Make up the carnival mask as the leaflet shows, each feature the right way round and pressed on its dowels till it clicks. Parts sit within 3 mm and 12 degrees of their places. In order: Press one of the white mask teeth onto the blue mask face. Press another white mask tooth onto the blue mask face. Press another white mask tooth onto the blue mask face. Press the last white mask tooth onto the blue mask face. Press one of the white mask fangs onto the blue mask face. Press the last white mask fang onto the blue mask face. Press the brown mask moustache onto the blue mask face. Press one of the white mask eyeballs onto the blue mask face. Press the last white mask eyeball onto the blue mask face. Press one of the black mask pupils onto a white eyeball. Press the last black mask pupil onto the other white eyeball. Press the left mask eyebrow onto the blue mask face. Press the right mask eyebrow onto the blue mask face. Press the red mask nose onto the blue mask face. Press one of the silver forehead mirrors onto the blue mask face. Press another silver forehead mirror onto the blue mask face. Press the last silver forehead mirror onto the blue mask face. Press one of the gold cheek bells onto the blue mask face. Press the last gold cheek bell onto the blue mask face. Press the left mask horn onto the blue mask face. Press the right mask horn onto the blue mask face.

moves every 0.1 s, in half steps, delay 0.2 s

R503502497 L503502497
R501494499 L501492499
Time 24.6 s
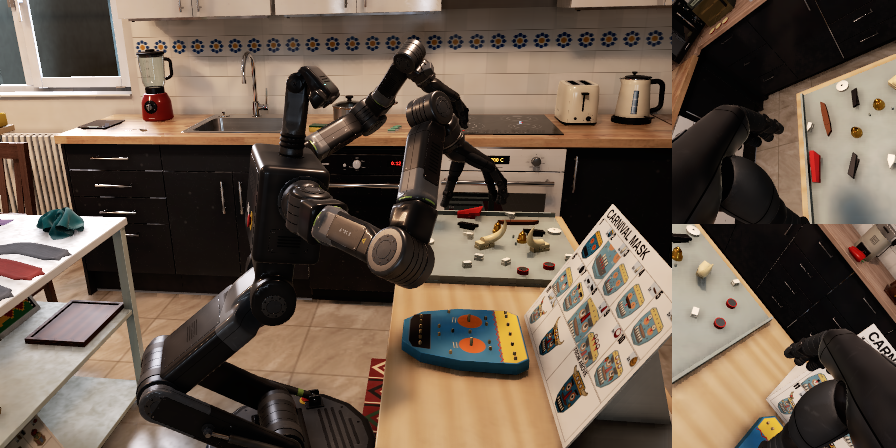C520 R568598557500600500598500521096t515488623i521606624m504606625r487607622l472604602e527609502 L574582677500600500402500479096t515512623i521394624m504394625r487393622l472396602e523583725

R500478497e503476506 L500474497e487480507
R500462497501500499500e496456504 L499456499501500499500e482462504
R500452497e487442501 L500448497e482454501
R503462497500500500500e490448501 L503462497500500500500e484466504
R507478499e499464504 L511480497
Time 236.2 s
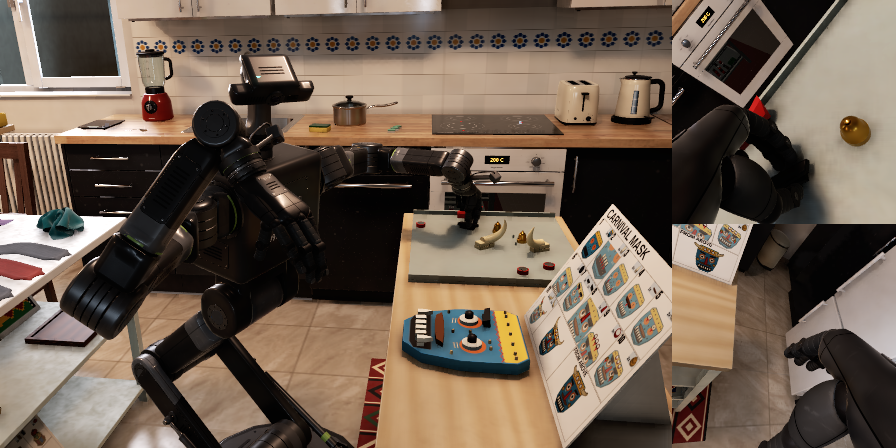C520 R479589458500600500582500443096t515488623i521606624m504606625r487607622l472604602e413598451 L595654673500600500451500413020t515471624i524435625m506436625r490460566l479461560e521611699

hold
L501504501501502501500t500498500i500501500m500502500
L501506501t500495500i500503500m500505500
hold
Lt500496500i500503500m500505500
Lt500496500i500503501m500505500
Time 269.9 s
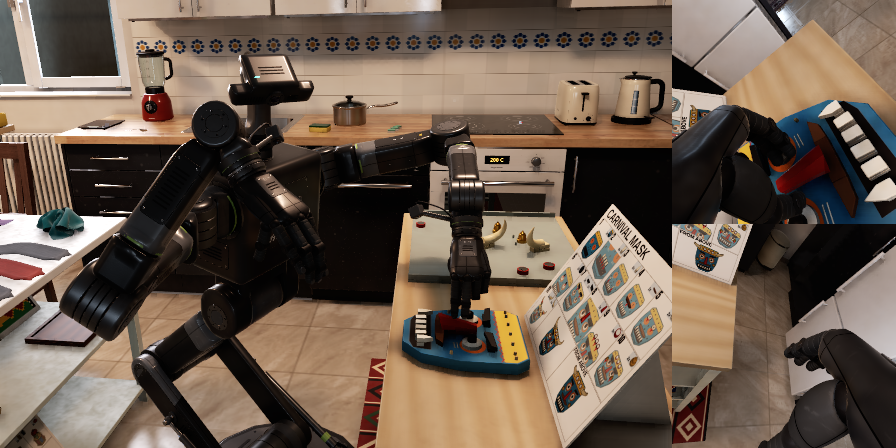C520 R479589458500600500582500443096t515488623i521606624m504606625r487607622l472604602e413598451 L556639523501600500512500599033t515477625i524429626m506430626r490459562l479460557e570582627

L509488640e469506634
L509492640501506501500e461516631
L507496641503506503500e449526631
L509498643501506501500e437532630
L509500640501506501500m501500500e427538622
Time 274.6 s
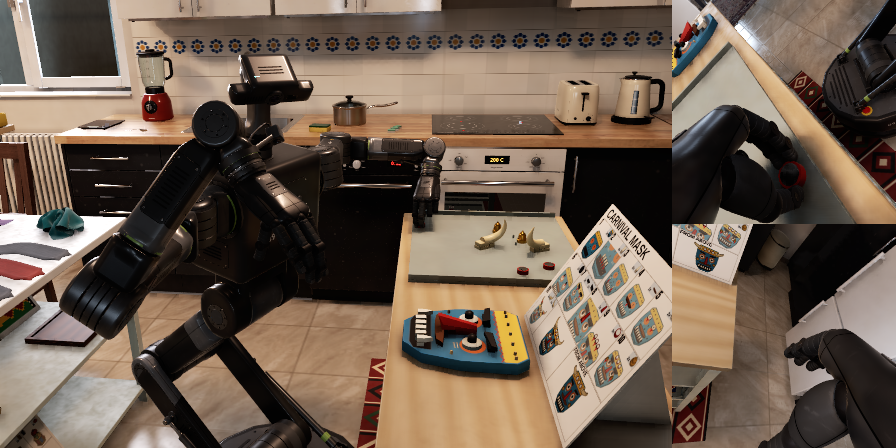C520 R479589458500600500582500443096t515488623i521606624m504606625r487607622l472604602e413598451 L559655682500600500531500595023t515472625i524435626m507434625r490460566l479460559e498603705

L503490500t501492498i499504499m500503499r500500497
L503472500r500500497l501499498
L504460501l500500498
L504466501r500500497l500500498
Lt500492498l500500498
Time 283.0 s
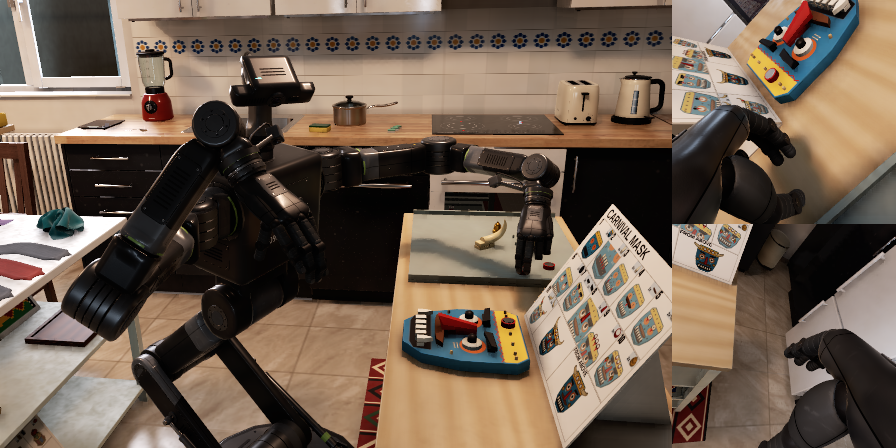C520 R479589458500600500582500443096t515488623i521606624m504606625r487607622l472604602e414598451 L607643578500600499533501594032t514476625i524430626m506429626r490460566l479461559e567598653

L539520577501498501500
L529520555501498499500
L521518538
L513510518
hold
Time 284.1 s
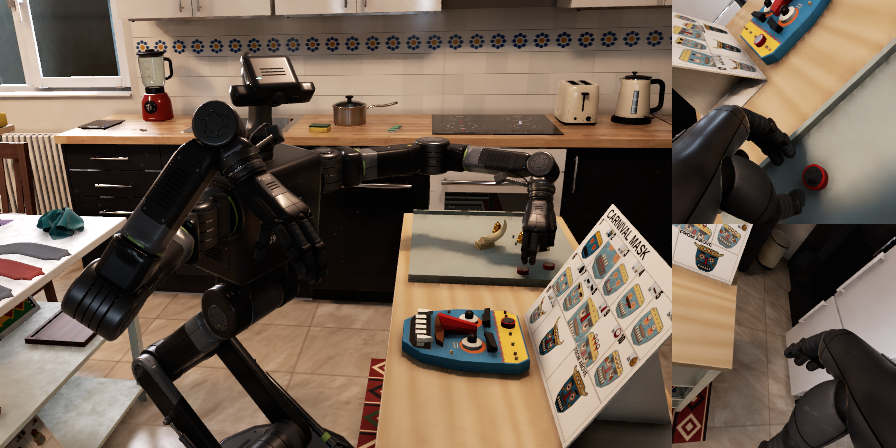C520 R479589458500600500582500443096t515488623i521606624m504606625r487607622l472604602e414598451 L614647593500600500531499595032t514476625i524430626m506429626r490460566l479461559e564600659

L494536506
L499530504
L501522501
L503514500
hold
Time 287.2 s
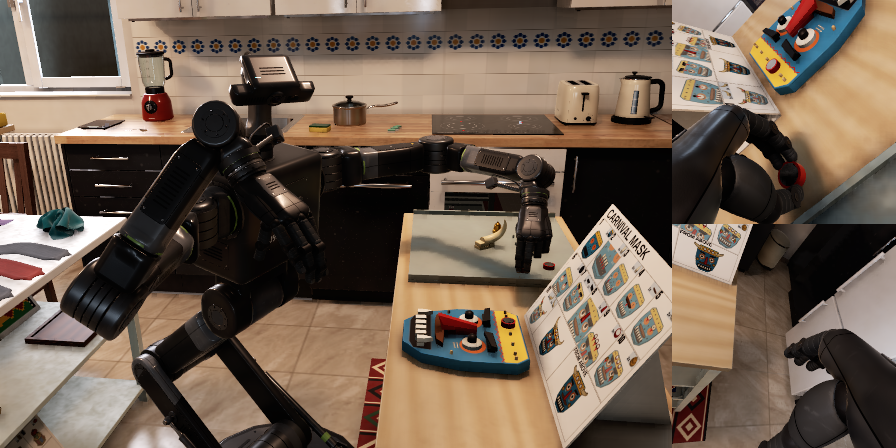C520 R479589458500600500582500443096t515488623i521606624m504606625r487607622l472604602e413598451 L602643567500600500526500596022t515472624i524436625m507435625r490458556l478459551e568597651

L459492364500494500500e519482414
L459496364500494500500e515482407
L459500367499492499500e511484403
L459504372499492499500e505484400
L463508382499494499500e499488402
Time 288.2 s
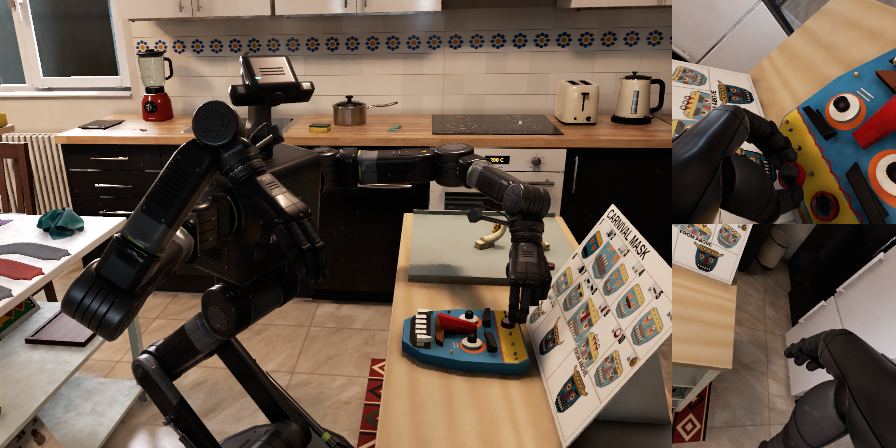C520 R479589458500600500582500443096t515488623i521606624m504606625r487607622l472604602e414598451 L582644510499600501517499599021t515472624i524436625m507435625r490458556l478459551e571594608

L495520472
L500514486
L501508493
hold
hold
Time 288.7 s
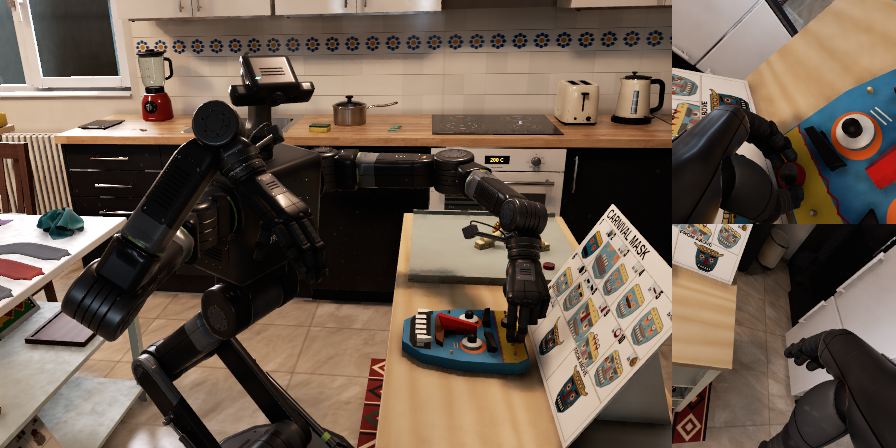C520 R479589458500600500582500443096t515488623i521606624m504606625r487607622l472604602e414598451 L580648503500600500515500599021t515472624i524436625m507435625r490458556l478459551e569596603

hold
L504506501
L503510500
L503514500
L503514500
L503512500
L503510500
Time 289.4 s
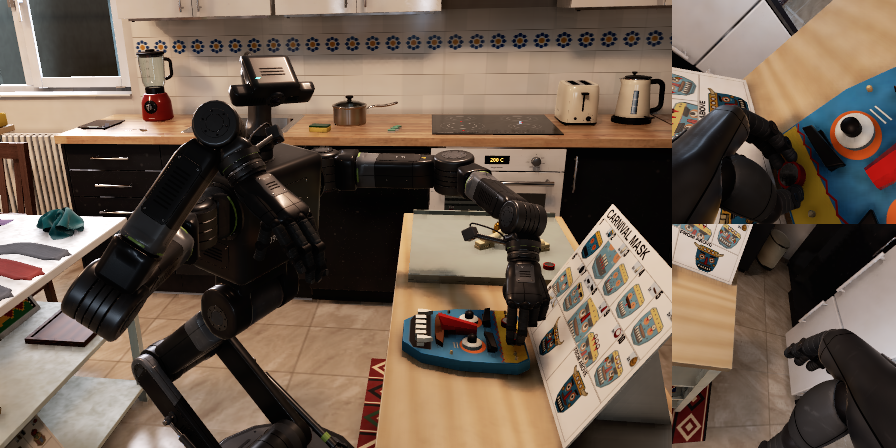C520 R479589458500600500582500443096t515488623i521606624m504606625r487607622l472604602e414598451 L580649503500600500515500599021t515472624i524436625m507435625r490458556l478459551e569597603

hold
hold
hold
L506510500t501489497r500499500
L506518500t502485495i499507498m499507497
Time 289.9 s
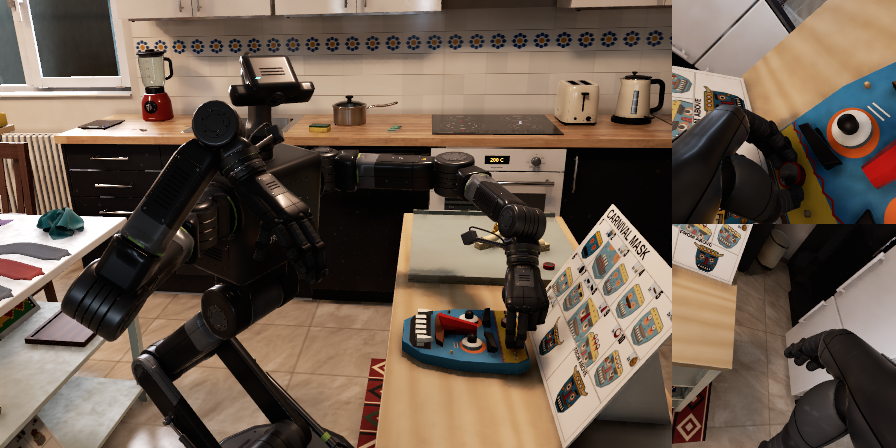C520 R479589458500600500582500443096t515488623i521606624m504606625r487607622l472604602e414598451 L579651503500600500515500599021t515472624i524436625m507435625r490458556l478459551e569598603

Lt502484495
hold
L503502500
L503494500
hold
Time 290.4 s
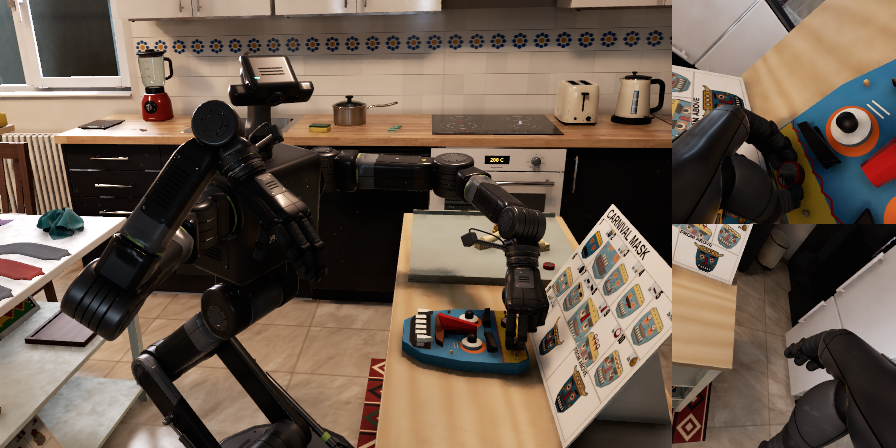C520 R479589458500600500582500443096t515488623i521606624m504606625r487607622l472604602e414598451 L579651503500600500515500599020t515471624i524436625m506436625r490457556l478459551e569599602

L504494499
hold
L503496500
hold
hold
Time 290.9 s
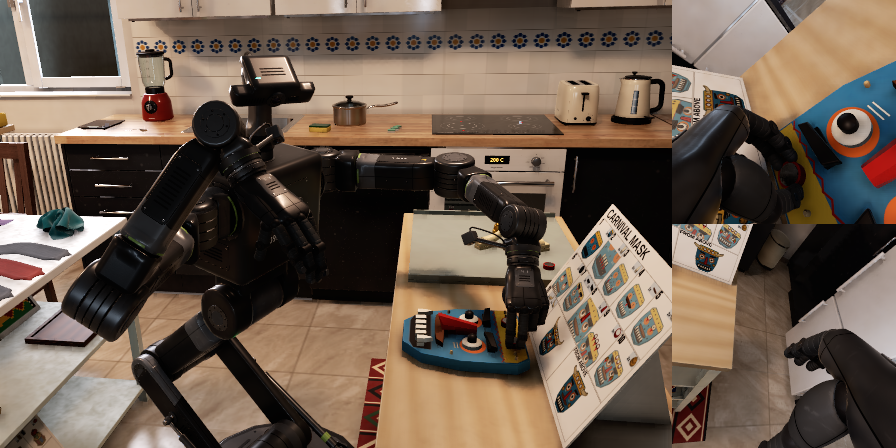C520 R479589458500600500582500443096t515488623i521606624m504606625r487607622l472604602e414598451 L579651503500600500515500599021t515471624i524436625m506435625r490457556l478459551e569598603

L504500499t500492498i500504499m500504499
L504502499t500501500i500501500m500501500
Li500499500m500499500
Lt500501500i500498500m500498500
L504498501t500501500i500497500m500497500
L504492501t500502500i500497500m500497500
L503478500t500503500i500497500m500497500
L504462504t500502500i500497500r500501504l500501503e499466499
L517452526500498500500
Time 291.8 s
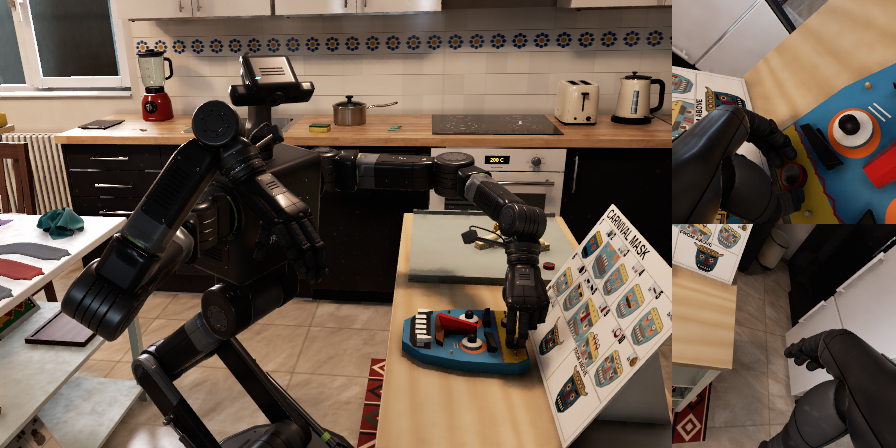C520 R479589458500600500582500443096t515488623i521606624m504606625r487607622l472604602e414598451 L580649503500600500515500599028t515475624i524432625m506431625r490457556l478459551e569597603

L533448554t500501500r500503504l501503504
L552454587501496501500i499500500r500501505l501501504
L563460607r500501505l500501504e511476582
L570470619501496501500m501500500r500499503e506478595
L570478622r500500502l500500502
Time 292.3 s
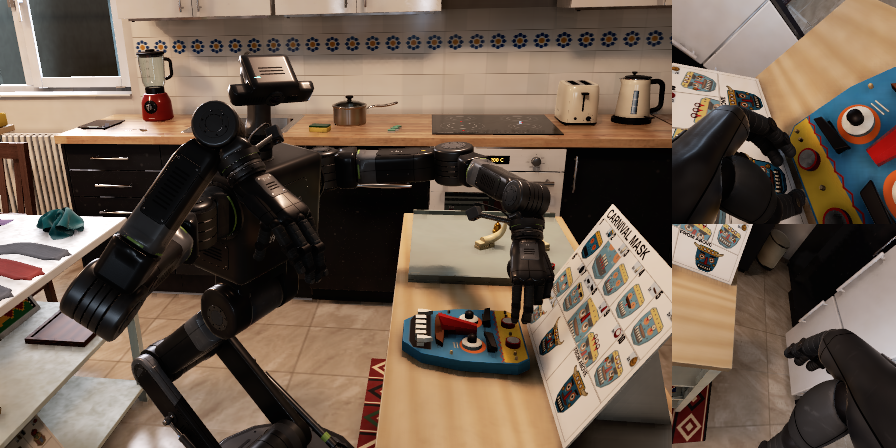C520 R479589458500600500582500443096t515488623i521606624m504606625r487607622l472604602e414598451 L586638515500600500513500599032t515476624i524430626m506430625r490460563l479461557e571592615

L568488621500496500500
L571494624
L571502624501496501500e491502579
L571504624e488498571
L571510624501496501500e485500568
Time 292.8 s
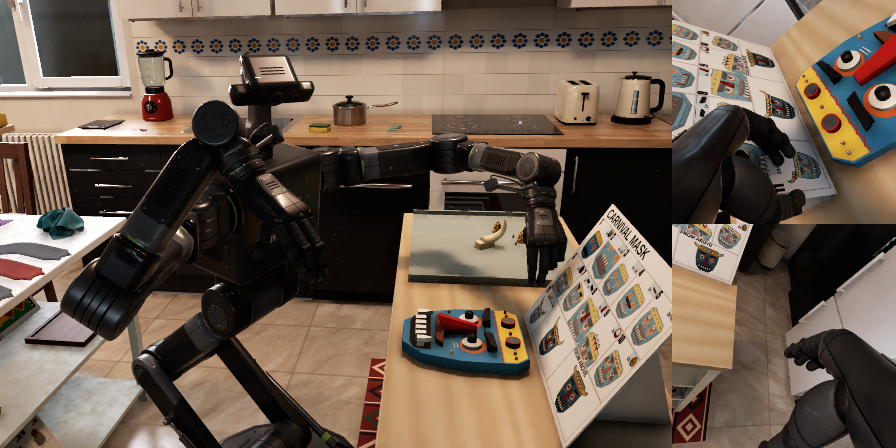C520 R479589458500600500582500443096t515488623i521606624m504606625r487607622l472604602e414598451 L601633544501600500511500599032t515477624i523430625m507430625r490460566l479461559e571593636

L571514624500496500500e485506562
L570520622500496500500e484508558
L568524618e485508545
L566528609501496501500e487508535
L560530598e491508525
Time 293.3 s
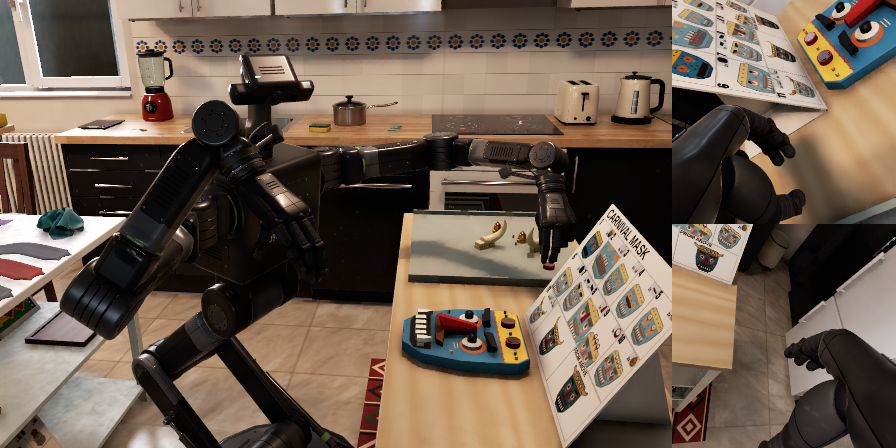C520 R479589458500600500582500443096t515488623i521606624m504606625r487607622l472604602e414598451 L617636573500600500508500600032t515477624i523430625m507430625r490460566l479461559e568595650

L552536590e493508521
L546536575500498500500
L539532560
L531532546
L522526531
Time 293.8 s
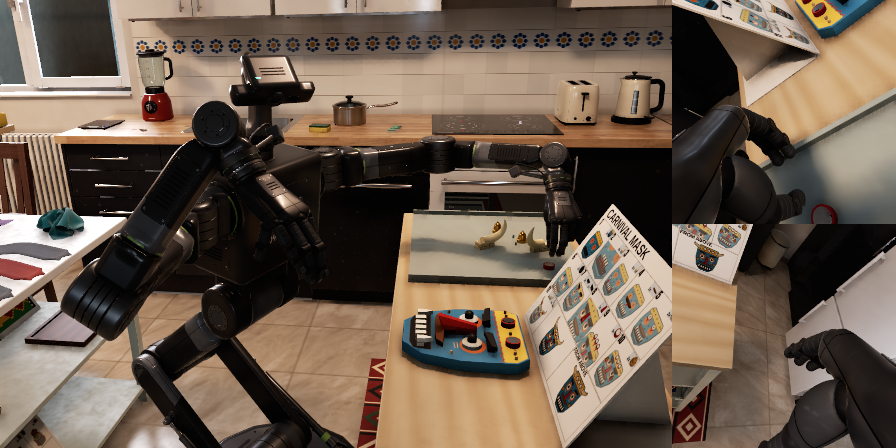C520 R479589458500600500582500443096t515488623i521606624m504606625r487607622l472604602e413598451 L629643594500600499505501600032t515477624i523430625m507430625r490460566l479461559e567598651

L515520519
L511510509
hold
L507504501
L507504501
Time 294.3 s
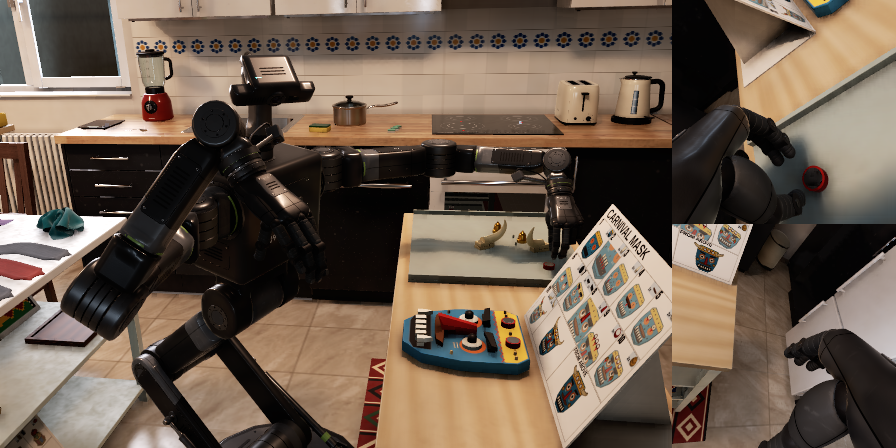C520 R479589458500600500582500443096t515488623i521606624m504606625r487607622l472604602e413598451 L632647600500600500505500600032t515477624i523430625m507430625r490460566l479461559e568600650

hold
L504510501
L496522501501498501500
L491534503
L491538503
L497534500
L500528500
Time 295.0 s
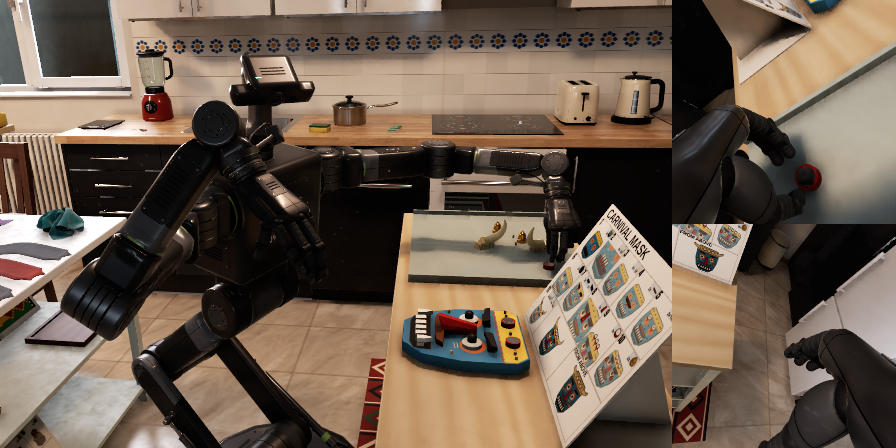C520 R479589458500600500582500443096t515488623i521606624m504606625r487607622l472604602e413598451 L630652600500600500504500600032t515477624i523430625m507430625r490460566l479461559e567602653

L504518499
hold
hold
hold
hold
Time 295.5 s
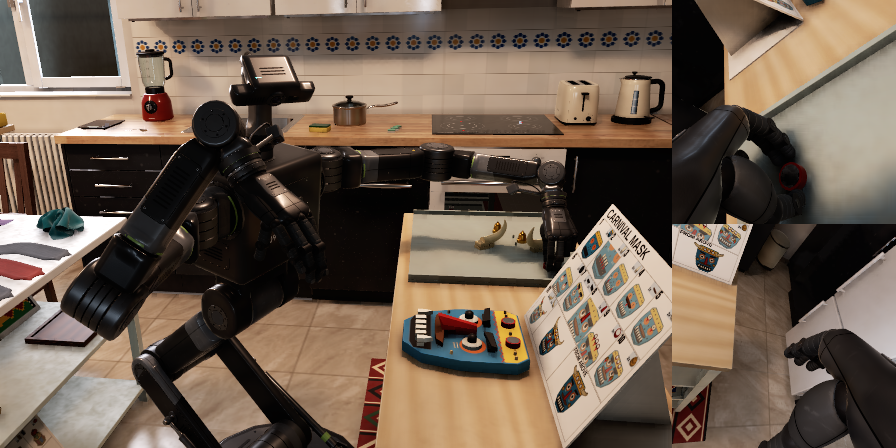C520 R479589458500600500582500443096t515488623i521606624m504606625r487607622l472604602e413598451 L630655600500600500504500600032t515477624i523430625m507430625r490460566l479461559e566603654

hold
L507504501
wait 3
L506504500500502500500t500498500i500503500m500503500
Lt500495500i500505500m500505500
L503504500i500505500m500506500
L504504501t500496500i500505500m500506500
Lt500501500i500501500m500503500
Lt501496499i500502499m499502499
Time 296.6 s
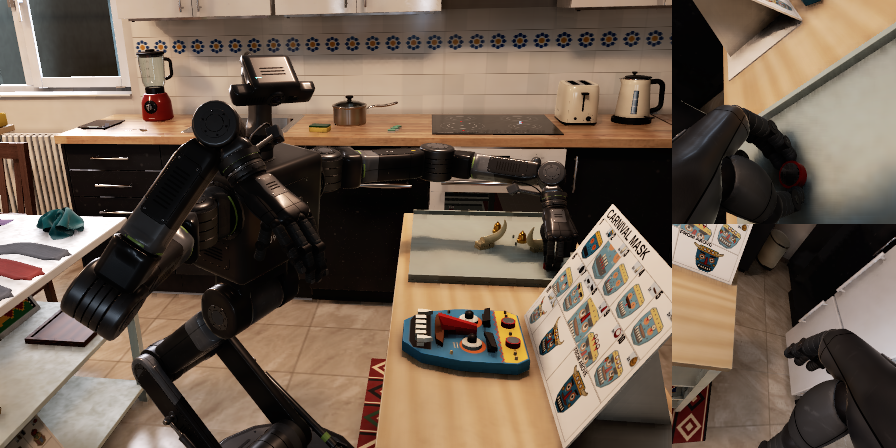C520 R479589458500600500582500443096t515488623i521606624m504606625r487607622l472604602e413598451 L629656600500600500505500600024t515474624i523435626m507435626r490460566l479461559e566603654

L506500500t501491498i500503499m499503498r500500497l500500498
L506492500t501490498l501500497
L506472500i499504499r500500497
L506458500i499505499m500504499r500500497l501499497
L506466500t500492498r500500497
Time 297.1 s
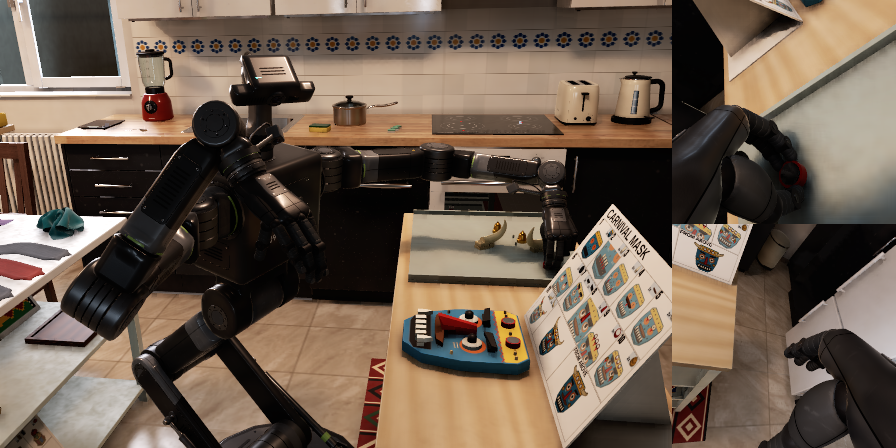C520 R479589458500600500582500443096t515488623i521606624m504606625r487607622l472604602e413598451 L629653600500600500505500600022t515472624i524435626m506436625r490460563l479461557e566602654

Lr500500497l500500498
L507500501500500500500r500500497l500500498
L506504500
Lr500499498l500499498
hold
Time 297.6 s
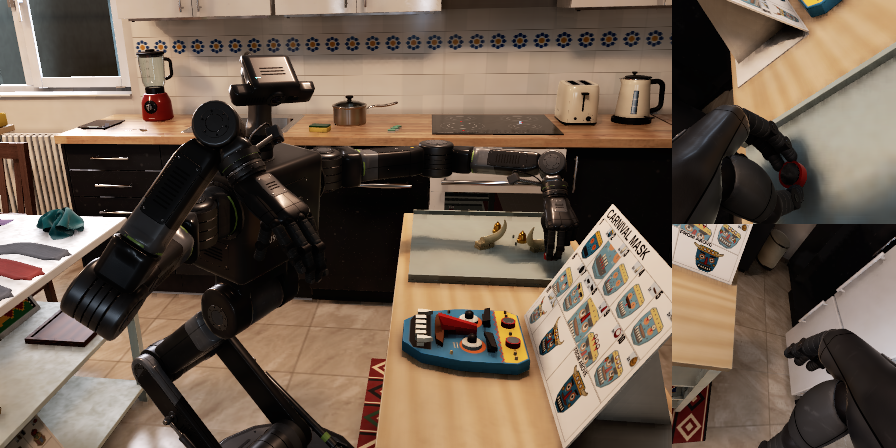C520 R479589458500600500582500443096t515488623i521606624m504606625r487607622l472604602e413598451 L629649600500600500505500600021t515472624i524435626m506436626r491460558l479460553e566601654

hold
L499488487500496500500r499499499l500499499e488482523
L489474472500492500500e490476527
L475460446500484500500e487472532
L464460426500476500500r500499499e484476532
L453462403500470500500e490476521
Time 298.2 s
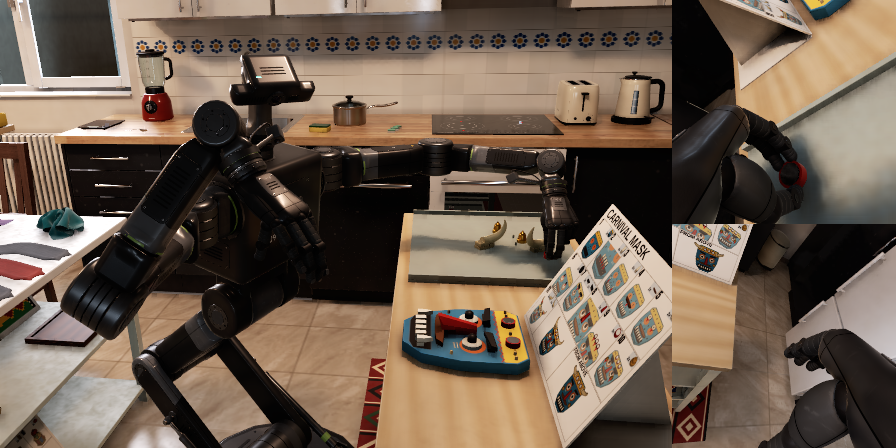C520 R479589458500600500582500443096t515488623i521606624m504606625r487607622l472604602e413598451 L627645597500600500502500600021t515472624i524435626m506436626r490458557l478459551e565598657

L444468392500466500500e493476513
L442480386499464501500e501476496
L440486382499462501500
L439492381499462501500
L437498382499464501500
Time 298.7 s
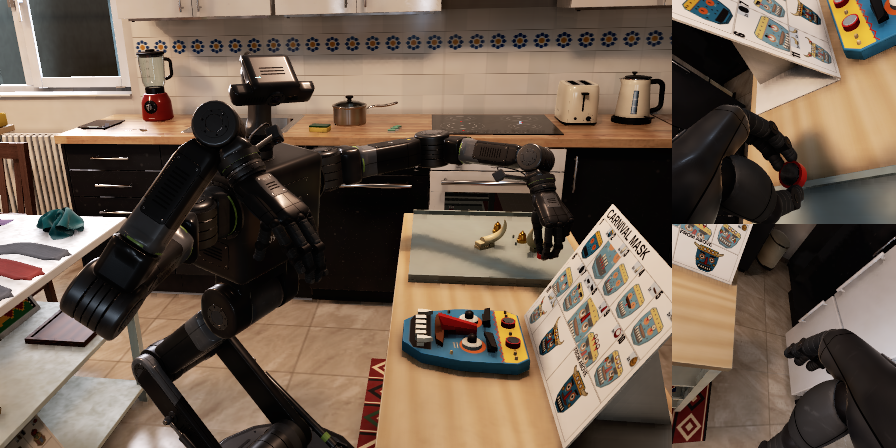C520 R479589458500600500582500443096t515488623i521606624m504606625r487607622l472604602e413598451 L613637570500600501473499596021t515472624i524435626m506436626r490458556l478459551e565593656

L439504383497464500500e519468437
L440508382500462500500
L439512383500462500500
L440518385500462500500
L446522393497466500500
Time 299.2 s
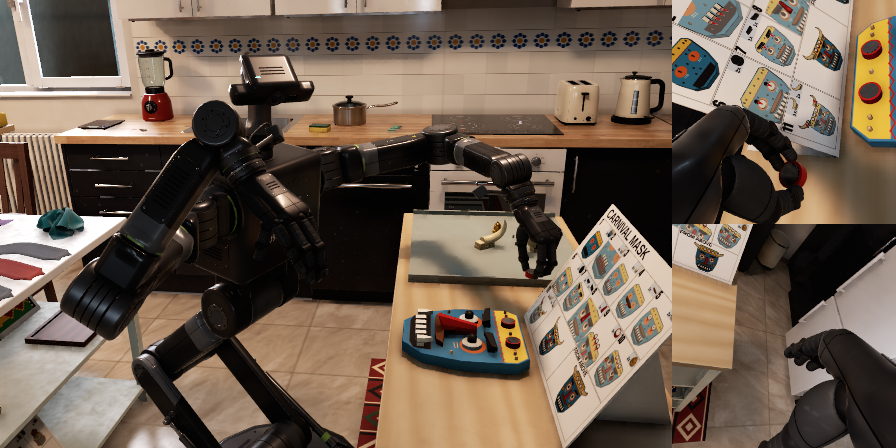C520 R479589458500600500582500443096t515488623i521606624m504606625r487607622l472604602e413598451 L599637545500600501449499586021t515472624i524435626m506436626r490458556l478459551e570588640

L451526405499468501500e504484390
L455528415499472501500
L461530426500476500500
L471530442500482500500
L479528456500486500500
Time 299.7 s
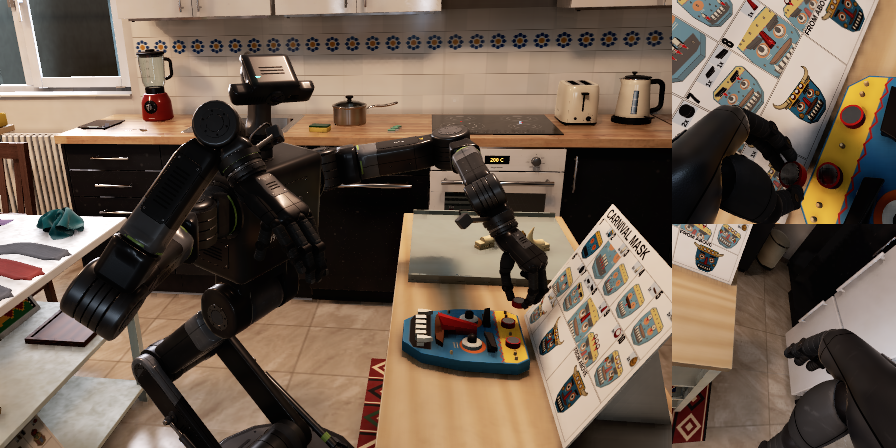C520 R479589458500600500582500443096t515488623i521606624m504606625r487607622l472604602e413598451 L585643520500600500427500568021t515472624i524435626m506436626r490458556l478459551e571586617

L488522470500490500500
L493518482
L499510493500496500500
hold
L503502500
